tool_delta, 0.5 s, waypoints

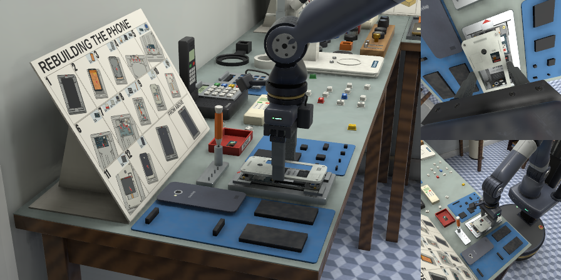R 123 487 1026, 0 100 -1, 35 1 94, 69. Base. Camera 537, -1 39 92, 100 2 0

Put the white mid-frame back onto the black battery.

R507519514499500500490 B500500500
